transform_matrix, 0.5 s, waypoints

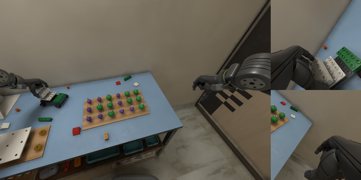R 432 -270 198, 0 -1 -100, 98 17 -1, 30, tips 13 10 105, 12 69 105, 5 36 63, -8 34 55, -18 33 50. L 541 532 91, 0 0 -100, -99 11 1, 40, tips 13 -3 105, 13 -73 105, 5 -38 53, -9 -36 47, -18 -35 43. Base. Head 0 46. Camera 133 1 526, 70 0 -72, 0 -100 0
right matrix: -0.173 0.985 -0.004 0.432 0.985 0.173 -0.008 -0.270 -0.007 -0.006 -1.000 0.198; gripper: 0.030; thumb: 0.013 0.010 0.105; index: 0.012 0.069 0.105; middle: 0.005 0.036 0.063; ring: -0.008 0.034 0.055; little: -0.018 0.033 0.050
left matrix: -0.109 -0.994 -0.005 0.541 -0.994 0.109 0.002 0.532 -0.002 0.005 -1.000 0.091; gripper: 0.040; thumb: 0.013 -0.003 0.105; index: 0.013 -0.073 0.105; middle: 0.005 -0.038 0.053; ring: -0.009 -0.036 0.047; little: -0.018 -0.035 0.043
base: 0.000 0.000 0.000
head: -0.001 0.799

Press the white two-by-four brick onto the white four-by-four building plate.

right matrix: -0.173 0.985 -0.004 0.432 0.985 0.173 -0.007 -0.271 -0.006 -0.006 -1.000 0.198; thumb: 0.012 0.010 0.104; little: -0.019 0.033 0.050
left matrix: -0.125 -0.992 0.003 0.544 -0.992 0.125 -0.005 0.539 0.005 -0.004 -1.000 0.081; gripper: 0.025; thumb: 0.014 -0.026 0.103; index: 0.015 -0.052 0.103; middle: 0.005 -0.037 0.053
base: 0.000 -0.001 0.000
